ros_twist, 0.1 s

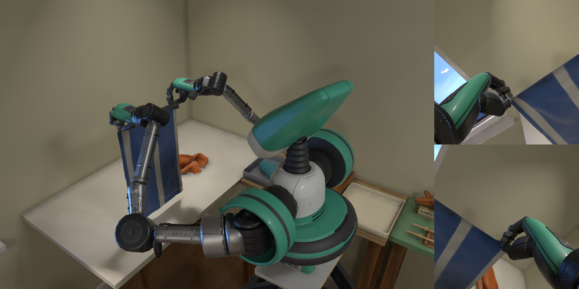R 593 -97 478, 52 3 -85, 85 5 52, 0, tips 16 44 122, 23 55 124, 6 55 124, -10 43 56, -22 42 51. L 594 144 476, 52 -2 -85, -85 4 -52, 0, tips 15 -43 122, 23 -56 124, 6 -54 123, -10 -43 56, -22 -42 51. Base. Camera -325 833 1072, 52 -68 -51, -79 -61 0

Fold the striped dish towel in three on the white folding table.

right_twist: {linear: {x: -0.108, y: -0.001, z: -0.010}, angular: {x: 0.00, y: 0.00, z: 0.00}}
right_gripper: {position: 0.000}
right_thumb: {thumb_x: 0.000, thumb_y: 0.000, thumb_z: 0.000}
right_index: {index_x: 0.000, index_y: 0.000, index_z: 0.000}
right_middle: {middle_x: 0.000, middle_y: 0.000, middle_z: 0.000}
right_ring: {ring_x: 0.000, ring_y: 0.000, ring_z: 0.000}
right_little: {little_x: 0.000, little_y: 0.000, little_z: 0.000}
left_twist: {linear: {x: -0.111, y: -0.002, z: -0.007}, angular: {x: 0.00, y: 0.00, z: 0.00}}
left_gripper: {position: 0.000}
left_thumb: {thumb_x: 0.000, thumb_y: 0.000, thumb_z: 0.000}
left_index: {index_x: 0.000, index_y: 0.000, index_z: 0.000}
left_middle: {middle_x: 0.000, middle_y: 0.000, middle_z: 0.000}
left_ring: {ring_x: 0.000, ring_y: 0.000, ring_z: 0.000}
left_little: {little_x: 0.000, little_y: 0.000, little_z: 0.000}
cmd_vel: {linear: {x: 0.000, y: 0.000}, angular: {z: 0.00}}
